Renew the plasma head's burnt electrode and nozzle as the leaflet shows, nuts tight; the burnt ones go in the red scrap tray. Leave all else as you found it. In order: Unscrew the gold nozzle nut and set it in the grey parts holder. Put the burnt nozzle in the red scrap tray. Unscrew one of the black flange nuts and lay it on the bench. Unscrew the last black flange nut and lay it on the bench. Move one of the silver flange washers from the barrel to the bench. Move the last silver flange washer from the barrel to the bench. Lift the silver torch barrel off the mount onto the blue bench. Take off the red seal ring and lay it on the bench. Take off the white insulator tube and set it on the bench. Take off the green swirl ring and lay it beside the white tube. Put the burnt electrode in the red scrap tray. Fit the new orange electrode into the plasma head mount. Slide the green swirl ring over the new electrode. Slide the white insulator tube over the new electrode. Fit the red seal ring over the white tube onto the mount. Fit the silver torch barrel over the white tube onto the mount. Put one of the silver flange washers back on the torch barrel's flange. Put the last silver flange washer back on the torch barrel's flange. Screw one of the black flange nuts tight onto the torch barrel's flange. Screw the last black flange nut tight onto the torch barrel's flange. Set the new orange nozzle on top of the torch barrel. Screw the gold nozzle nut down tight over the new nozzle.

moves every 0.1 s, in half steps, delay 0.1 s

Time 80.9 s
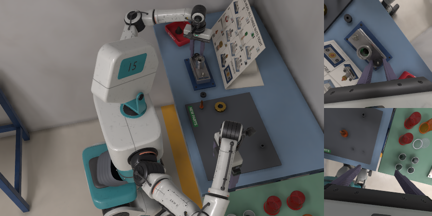C554 R547820403500600500532500405128e524783338 L531847575499600500407499536036e458794583

hold
hold
hold
L500500500500492500500
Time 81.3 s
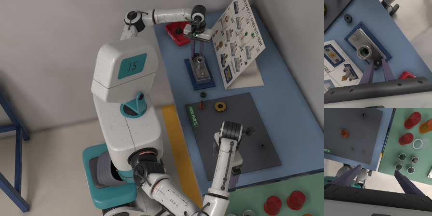C554 R547820403500600500532500405128e524783338 L531847575499600500407499536028e458794583

L500500500500454500500
L500500500500412500500e496492499
L500500500500394500500
L500500500500390500500
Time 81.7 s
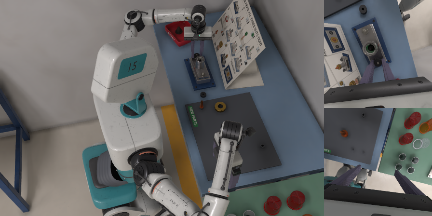C554 R547820403500600500532500405128e524783338 L531847575500600500400499492028e458794583

L500500500500390500500
L500500500500390500500e498492499
L502500501500390500500
L502500501500390500500
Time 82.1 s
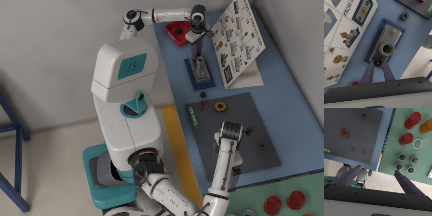C554 R547820403500600500532500405128e524783338 L531847575500600500439500421028e457793583

L502500501500390500500
L502500501502390501500
L502500501502390501500e500490497
L502500501500390500500
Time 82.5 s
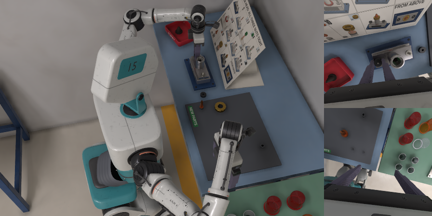C554 R547820403500600500532500405128e524783338 L531847575500600500517500402028e457792583

L502500501501390498500
L502500501501390498500
L502500501500390500500e500488497
L502500501500390500500
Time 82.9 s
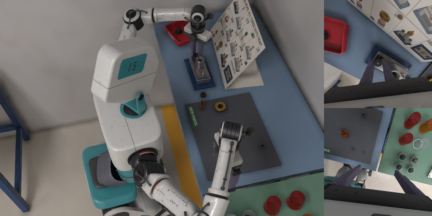C554 R547820403500600500532500405128e524783338 L531847575500600500585500447028e457791582

L500500503502390501500
L500500503502390501500
L500500503502390501500
L500500503502392501500
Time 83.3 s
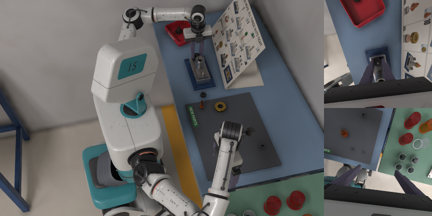C554 R547820403500600500532500405128e524783338 L531846575500600500596500527028e457789582

L500500503502402501500e500490497
L500500503502418501510
L500500503500452500508
L500500503500484500500
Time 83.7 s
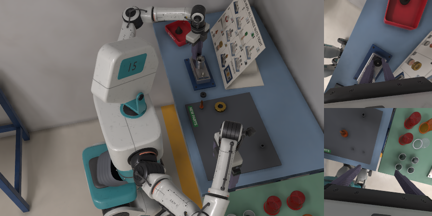C554 R547820403500600500532500405128e524783338 L531846575500600500559500581028e456788582

hold
L498500499
hold
hold
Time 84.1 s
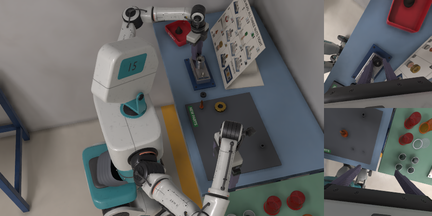C554 R547820403500600500532500405128e524783338 L531846575500600500557500582036e456788582

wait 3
L500500500500546500500
L500500500500592500500
L500500500500608500500
L500500500500610500500e503500500
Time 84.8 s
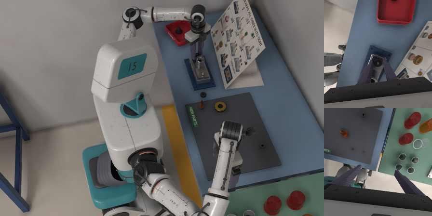C554 R547820403500600500532500405128e524783338 L531846575500600500575500567036e456789582

L500500500500610500500
L500500500500610500500
L500502500500610500500
L500500500500610500500
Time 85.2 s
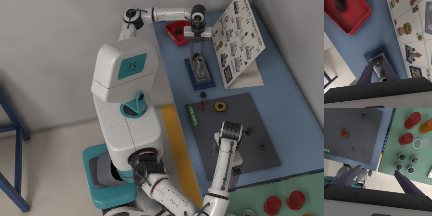C554 R547820403500600500532500405128e524783338 L531846575500600500598500479036e457790582

L500500500500610500500e500502500
L500500500500608500500
L500500500500608500500
L500500500500610500500
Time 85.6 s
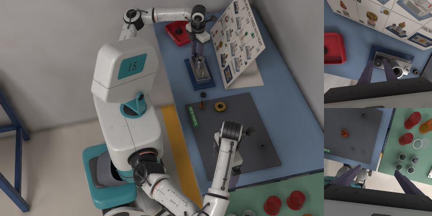C554 R547820403500600500532500405128e524783338 L531847575499600500551500414036e457791582

L500500500498610499500e499502502
L500500500498610499500
L500500500500610500500
L500502500500610500500
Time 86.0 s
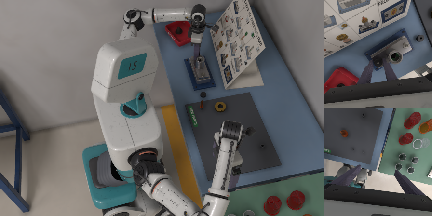C554 R547820403500600500532500405128e524783338 L531846575500600500481500402036e457792583

L502500501500610500500
L500500500500610500500e501496498
L500500500500610500500
L500498500500610500500
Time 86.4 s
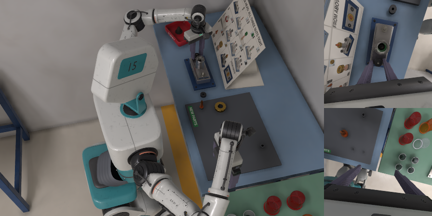C554 R547820403500600500532500405128e524783338 L531847575500600500409500458036e458793583

L500500500500610500500
L500500500500610500500
L500502500500608500500
L500500500500608500500e500500500
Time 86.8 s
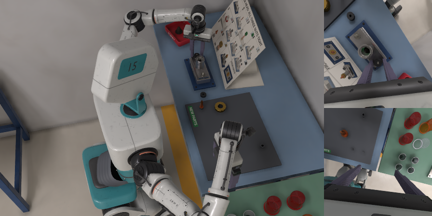C554 R547820403500600500532500405128e524783338 L531846575500600500408500539036e458794583

L500500500500610500500
L500500500500604500500
L500500500500572500500
L500500500500538500464
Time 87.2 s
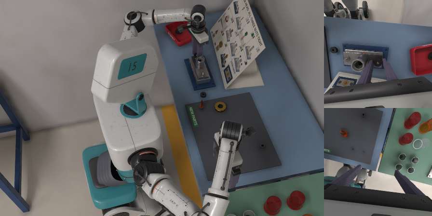C554 R547820403500600500532500405128e524783338 L531847575500600500465500594036e458795583

hold
hold
L500500500500500500500
hold
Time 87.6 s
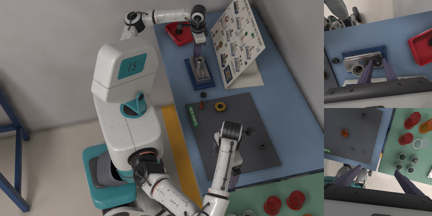C554 R547820403500600500532500405128e524783338 L531847575500600500481500598035e458795583

hold
L502500501500492500500
L502500501500454500500
L500500500500412500500e498490499
